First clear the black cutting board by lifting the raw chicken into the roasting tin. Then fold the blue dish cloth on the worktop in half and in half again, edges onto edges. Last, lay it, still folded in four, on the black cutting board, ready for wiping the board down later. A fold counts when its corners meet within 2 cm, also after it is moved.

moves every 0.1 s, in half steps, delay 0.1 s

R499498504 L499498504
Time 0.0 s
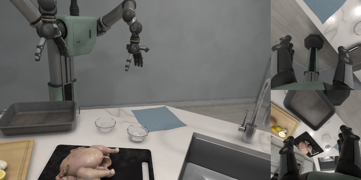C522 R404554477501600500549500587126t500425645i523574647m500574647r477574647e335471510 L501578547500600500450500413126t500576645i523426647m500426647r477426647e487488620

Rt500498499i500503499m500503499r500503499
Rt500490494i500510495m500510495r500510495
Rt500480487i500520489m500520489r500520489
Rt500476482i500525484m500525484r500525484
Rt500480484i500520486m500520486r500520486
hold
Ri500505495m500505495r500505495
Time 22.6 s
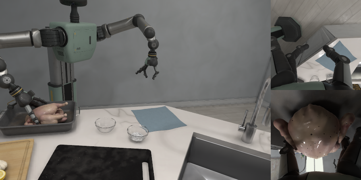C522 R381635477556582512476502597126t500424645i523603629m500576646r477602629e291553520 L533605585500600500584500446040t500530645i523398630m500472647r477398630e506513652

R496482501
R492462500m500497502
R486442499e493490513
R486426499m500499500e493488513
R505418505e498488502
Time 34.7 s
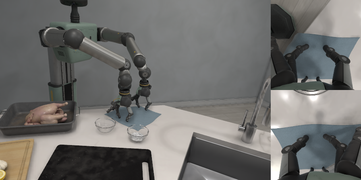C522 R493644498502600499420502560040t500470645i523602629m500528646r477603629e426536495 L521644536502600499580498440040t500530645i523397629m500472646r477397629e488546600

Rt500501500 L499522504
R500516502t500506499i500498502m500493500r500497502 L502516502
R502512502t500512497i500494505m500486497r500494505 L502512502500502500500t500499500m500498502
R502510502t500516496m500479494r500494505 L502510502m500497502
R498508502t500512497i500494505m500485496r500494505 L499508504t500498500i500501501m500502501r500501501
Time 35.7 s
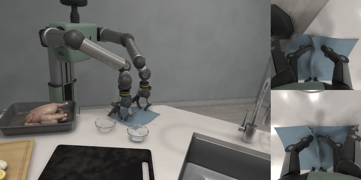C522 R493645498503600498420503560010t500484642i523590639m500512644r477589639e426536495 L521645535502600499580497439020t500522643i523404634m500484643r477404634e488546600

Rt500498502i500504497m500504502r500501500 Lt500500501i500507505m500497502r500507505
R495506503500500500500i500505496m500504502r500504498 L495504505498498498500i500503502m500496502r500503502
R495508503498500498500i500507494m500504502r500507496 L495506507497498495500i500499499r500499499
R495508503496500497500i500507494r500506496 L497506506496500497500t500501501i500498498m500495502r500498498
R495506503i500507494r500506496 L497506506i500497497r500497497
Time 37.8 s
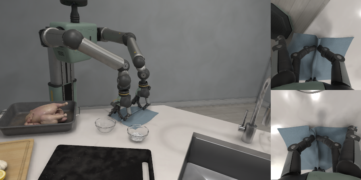C522 R493644498505600497420506560000t500489643i523590640m500507643r477588640e424536494 L521645536505600496580494440000t500512642i523411640m500494642r477411640e491544603

Ri500498501r500493504 Li500502501r500502501
Ri500497502r500494503 Lt500492497i500504502m500510496r500504502
Rt500509497i500495503 Lt500491497i500504502r500505503
Rm500489495r500496502 Li500504502m500511496r500505503
Ri500498501r500495503 Li500504502r500505503
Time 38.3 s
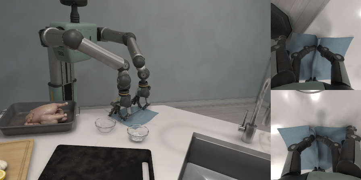C522 R493644498504600497420505560000t500489643i523586642m500506643r477584642e425536494 L521645536505600496580494440000t500511643i523415642m500494643r477413641e491544604

Rt500510496i500498501m500488495r500494503 Li500504502m500511495r500504502
Ri500497501r500495502 Lt500490496i500504502m500512495
Rr500496502 Li500504502
Ri500497502r500496502 Lr500504502
Ri500495502r500495502 Lr500505503
Rr500496502
Ri500497501r500496502 Li500501500
R500490500500500502500i500495502 L502490500502500500500r500504502
R505470497502500502500 L507468497504500503500i500501500r500503502
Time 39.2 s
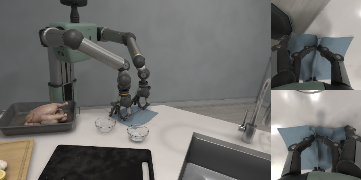C522 R493644498503600497420504560000t500489644i523582643m500506644r477581644e425536494 L521645536504600497580495440000t500512644i523422645m500495644r477415642e490544603

R516450493502500500500 L514448490t500489496r500502501
R520438490 L519436487r500502501
R531436486498500498500 L530436483495500493500r500501500
R545442478495500495500 L543444480490500486500m500513494
R556450474491500492500 L552450475485500481500t500489495r500501500
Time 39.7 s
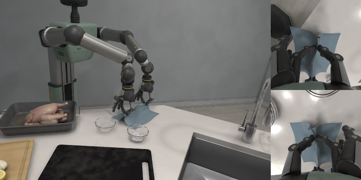C522 R499631494504600498420504560000t500489644i523578645m500507644r477578645e428529498 L527631531507600496579492440000t500511644i523423645m500494644r477419644e485539598

R561454469492500490500e532504533 L558454473482500478500r500502501
R561454467490500488500e532508533 L561454471482500476500r500503501
R561454469490500488500 L559454471482500476500
R561454469490500488500 L559454471480500476500
R561454469490500486500 L558454473480500476500
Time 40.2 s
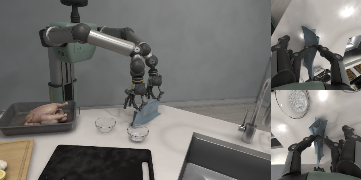C522 R516618484513599490421516559000t500489644i523578645m500506644r477578645e436529507 L544618521527594480575467443000t500511644i523423645m500494644r477422645e487535601

R542470482493500493500e543530553 L540470485487500483500
R515490499500500502500 L514490501495500493500
R486512518506500509500 L486512518505500505500
R464526528510500512500 L464526530510500514500
R451534533510502514500 L455534534513500517500
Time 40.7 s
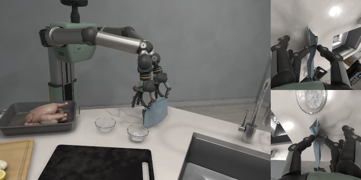C522 R522615483513599490421516559000t500489644i523578645m500506644r477578645e442533514 L550615520532591476573460445000t500511644i523423645m500494644r477422645e489534602

R448538535510502512500 L454538536515500519500
R453538534508500510500 L455538534515500519500
R455540532506500509500 L459538535515498519500
R455540534505500507500 L459540535515500519500
R455540534505500505500 L459540535513500519500
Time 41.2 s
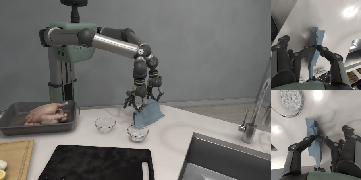C522 R511626491503600498420504560000t500489644i523578645m500507644r477578645e436535506 L538626528516598489578481441000t500511644i523423645m500494644r477422645e486539599

R457538531503500505500 L459538533511500516500
R462536529 L461538533510500512500
R464536530502500502500 L463538532508500510500
R466538528 L465540532507500507500
R471534525 L468536528505500507500
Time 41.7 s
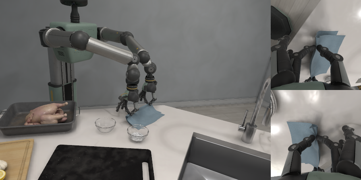C522 R500637499500600500420500560000t500489644i523578645m500507644r477578645e430539499 L528637535504600498580496440000t500511644i523423645m500494644r477422645e487544600

R472528521 L475530526503500505500
R481518517 L480518519501500504500
L490506510
hold
hold
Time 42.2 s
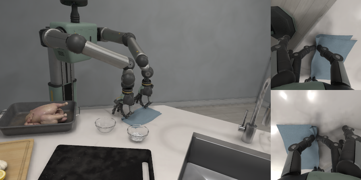C522 R496642502500600500420500560000t500489644i523578645m500507644r477578645e428541496 L524643539500600500580500440000t500511644i523423645m500494644r477422645e490545602

hold
L497498506
hold
R499498504 L497498506
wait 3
R484498507500506500500 L489498502500506500500
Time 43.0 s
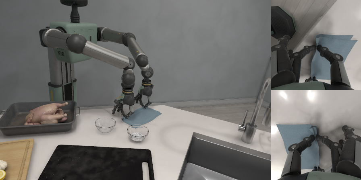C522 R496642502500600500420500560000t500489644i523578645m500507644r477578645e428541496 L524643539500600500580500440000t500511644i523423645m500494644r477422645e490545603

R471498513500512500500 L482498501500512500500
R462498515500514500500 L480498500500514500500
R460498515500516500500 L480498500500516500500
R460498515500518500500 L480498498500516500500
R462498515500516500500 L482498499500516500500
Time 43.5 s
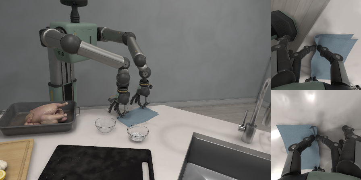C522 R487642505500600500429500570000t500489644i523578645m500507644r477578645e421541490 L519643538500600500571500429000t500511644i523423645m500494644r477422645e490543603

R462498517500516500500 L482498499500516500500
R464498518500516500500 L482498499500516500500
R464496518500516500500e482496488 L480498498500516500500
R464496518500516502500 L480498498500516500500
R466498518500516502500 L480498500500516500500e495508495
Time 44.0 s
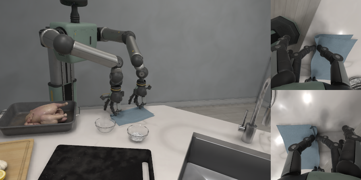C522 R477642509500600500440500580000t500489644i523578645m500507644r477578645e414541486 L514643536500600500559500419000t500511644i523423645m500494644r477422645e489541602

R468498518500516500500 L482498501498516500500
R468498518500516500500 L482500499498516500500
R468498520500516500500 L480498498500516500500
R468498520500516500500 L480498498500516500500
R468498518500516500500 L480498498500516500500
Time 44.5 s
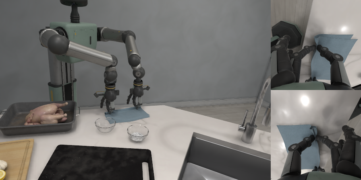C522 R469642514500600500454500589000t500489644i523578645m500507644r477578645e409542483 L509643535500600500546500411000t500511644i523423645m500494644r477422645e489540602

R470498517500514502500 L482498499500514500500
R476498518500512502500 L486498499500512500500
R486498511500508500500 L491498502500508500500
R495498505
hold
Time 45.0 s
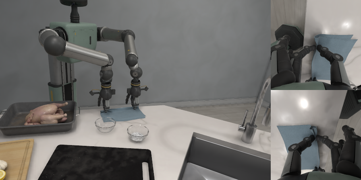C522 R464642516500600500462500592000t500489644i523578645m500507644r477578645e406543481 L507643534500600500538500407000t500511644i523423645m500494644r477422645e489540602

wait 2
R499498506 L497498506
R496498509t500501498i500506497m500497498r500506497 L496498509t500496498i500493497m500505497r500494497
R496498511t500485501i500516491m500515502r500514492 L496498511t500509500i500483491m500490501r500484491
R493498513t500474501i500520488m500528503r500523485 L495498513t500518501m500480502r500483490
R493498513t500474501i500517489m500530503 L493498515t500520501i500485490m500477503r500486491
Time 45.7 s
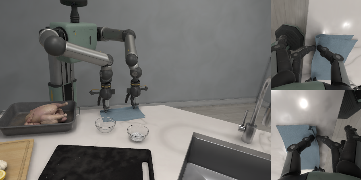C522 R463642518500600500462500592009t500484644i523587640m500511644r477586641e407543481 L506643535500600500538500407004t500513644i523412640m500491644r477413641e489539603

R493498515i500512491m500520501r500513490 L493498517t500514501i500491493m500484502r500488491
R493498517t500491500m500509500 L493498517i500493494m500493501r500491493
R493496517t500496500r500502498 L493496517i500494495m500498500
R495492515 L493492517
R496486511 L495488515
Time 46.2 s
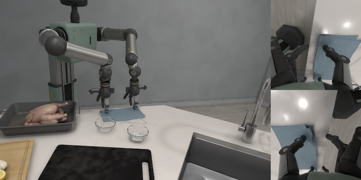C522 R462642522500600500462500592056t500463645i523602629m500536646r477602629e407543482 L504642539500600500538500407040t500529645i523398630m500472647r477398630e493537607

R498472508e504472503 L498472512
R503456505e507450507 L500454510
R506444503e510434514 L502436513
R509440504e506440513 L501428516
R526444503500498500500 L506424523
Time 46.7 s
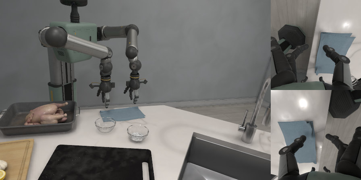C522 R463630522500600500462500592056t500462645i523602629m500536646r477602629e408530484 L505629542501600500538500407040t500530645i523397629m500472647r477398629e495528611

R546454503500496500500e530462526 L510426532
R565472502500494500500e549464540 L516428546
R579486501500492500500e555482541 L521428561
R587496503500492500500e563500545 L522428574
R585500502498492500500 L523434580
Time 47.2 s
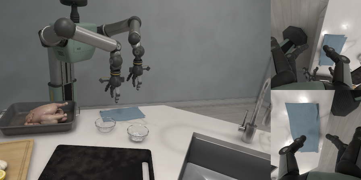C522 R481624522500600501456499590056t500462645i523602629m500536646r477602629e419523493 L509610555501600500538499407040t500530645i523397629m500472647r477398629e499514627

R583502502498492500500 L526442586
R581504501500494498500 L528454589
R581508501500494498500 L529468591
R581514501498492498500 L529480593
R579518501498492498500 L527490591
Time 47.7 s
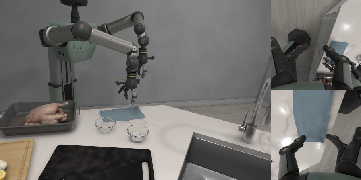C522 R504626522500600500450500587056t500462645i523602629m500536646r477602629e436528508 L518598579501600500538499407040t500530645i523397629m500472647r477398629e503507651

R575518500500494500500 L526496586
R561514500500494500500 L521498569e500498551
R543510500498496498500 L514498545
R519504498 L502498521
L497498506502500500500
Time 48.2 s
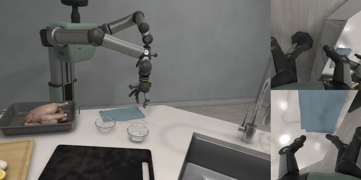C522 R519630523499600500446500584056t500462645i523602629m500536646r477602629e447535524 L524598596501600499538499407040t500530645i523397629m500472647r477398629e504507665

hold
hold
hold
hold
L496498497
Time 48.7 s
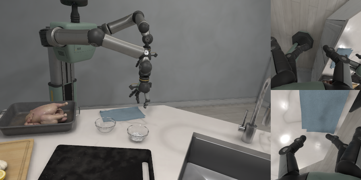C522 R519630522500600500446500584056t500462645i523602629m500536646r477602629e447535524 L524598595500600500538500407040t500530645i523397629m500472647r477398629e504507665

R494498499 L497498495
hold
hold
hold
hold
R498518508
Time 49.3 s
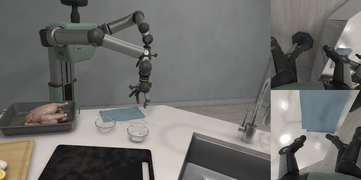C522 R519630522500600500446500584056t500462645i523602629m500536646r477602629e447535523 L524598595500600500538500407040t500530645i523397629m500472647r477398629e504507664

R500536512498498498500
R502542513
R500538508
R497534506498500500500
R496528501
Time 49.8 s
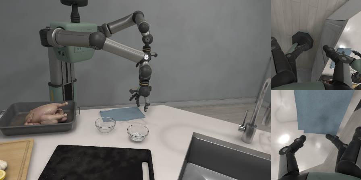C522 R520639524500600499446501584056t500462645i523602629m500536646r477602629e448542526 L524598595500600500538500407040t500530645i523397629m500472647r477398629e504507664

R496516499
hold
hold
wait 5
R494502499502500500500
R496506497506500503500
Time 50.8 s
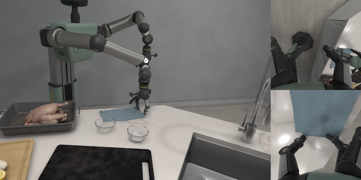C522 R520642524501600498446502584056t500462645i523602629m500536646r477602629e449544526 L524598595500600500538500407040t500530645i523397629m500472647r477398629e504507664

R496510497506500503500
R496510501
R494508501502500500500
R494508501
R494506501
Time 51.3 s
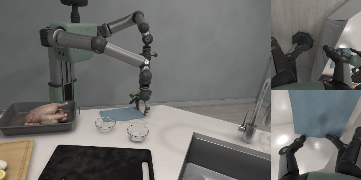C522 R521644524499600501446498584056t500462645i523602629m500536646r477602629e449546529 L523598595500600500538500407040t500530645i523397629m500472647r477398629e504507664

R494504501
Rt500499501
hold
hold
hold
R494504501500500500500
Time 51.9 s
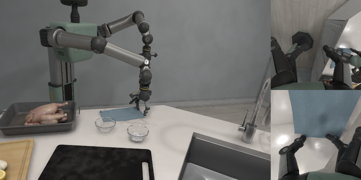C522 R521644524499600501446499584056t500462645i523602629m500536646r477602629e449546529 L523598595500600500538500407040t500530645i523397629m500472647r477398629e504507664

R494504501498500500500
R494504501498500500500
Rm500501501
hold
Rt500499500
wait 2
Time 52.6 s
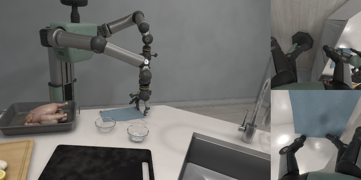C522 R521644524500600500446500584056t500462645i523602629m500536647r477602629e449545528 L523598595500600500538500407040t500530645i523397629m500472647r477398629e504507664

hold
R494504501502500500500
hold
Rt500499500
Rm500502500
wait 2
Rt500495500m500506500
R494504501502500502500t500491500m500510500
R493504503t500487500m500514500
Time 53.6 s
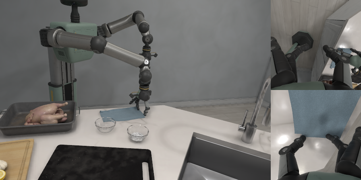C522 R521644524499600501446499584061t500460645i523602629m500539647r477602629e449546529 L523598595500600500538500407040t500530645i523397629m500472647r477398629e504507664

R491504502t500486500m500513500
R491504502t500488500m500510500
R491504502t500491500
R491504502t500498500m500501500
Rt500508500i500497502m500489500r500497502
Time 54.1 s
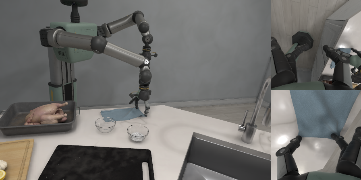C522 R520644525499600501446499584085t500449645i523602629m500551647r477602629e449545528 L523598595500600500538500407040t500530645i523397629m500472647r477398629e504507664

Rt500515500i500494505m500479499r500494505
R492504500502500500500t500518499i500494505m500477498r500494505
Rt500516499i500494505m500481498r500494505
Ri500494505m500492499r500494505
R494504501t500511499i500493505m500495499r500493505
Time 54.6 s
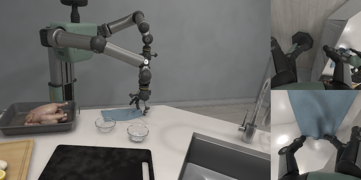C522 R520644525499600501446499584045t500465644i523595636m500527645r477595635e449545527 L523598595500600500538500407040t500530645i523397629m500472647r477398629e504507664

Rt500508500i500493504m500498500r500493504
Ri500495503m500499501r500493504
Ri500497502m500501501r500495503
Rt500503501m500500501r500500501
Ri500501499r500503499
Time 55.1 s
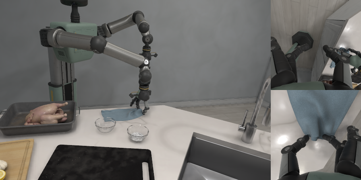C522 R520644525499600501446499584037t500472644i523588640m500526645r477587641e449545528 L523598595500600500538500407040t500530645i523397629m500472647r477398629e504507664

Ri500504497r500505497
Ri500506496r500505496
R491504502500500500500i500507496r500506496
Ri500506496m500501500r500506496
Ri500504497r500505496
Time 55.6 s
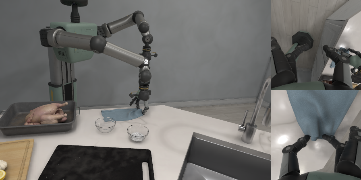C522 R520644525500600501446499584035t500473644i523595635m500526646r477595635e449545527 L523598595500600500538500407040t500530645i523397629m500472647r477398629e504507664

R494502501i500503497r500504496
Rm500501501r500504497
Ri500503498
hold
hold
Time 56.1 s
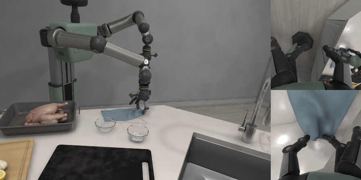C522 R520644525500600501446499584035t500473644i523600632m500526646r477598633e449545527 L523598595500600500538500407040t500530645i523397629m500472647r477398629e504507664

Rr500503497
Ri500501499
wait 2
Rt500488501m500508501
hold
Rt500488501
R494504501t500489500m500507500
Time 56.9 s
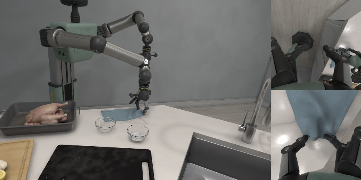C522 R520644525499600501446499584049t500465645i523601631m500532647r477597634e449545527 L523598595500600500538500407040t500530645i523397629m500472647r477398629e504507664

Rt500490500m500507500
Rm500507500
Rm500507500
Rm500506500
hold
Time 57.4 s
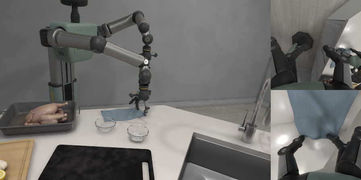C522 R520644525500600501446499584065t500457645i523601631m500539647r477597634e449545527 L523598595500600500538500407040t500530645i523397629m500472647r477398629e504507664

hold
hold
hold
Rt500494500m500506500
hold
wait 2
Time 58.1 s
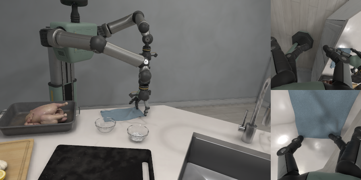C522 R520644525500600501446499584075t500453645i523601631m500546646r477597634e449545527 L523598595500600500538500407040t500530645i523397629m500472647r477398629e504507664

Rm500502500
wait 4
R494486499
R494466499500500500500
R494448501498500500500
R494440501
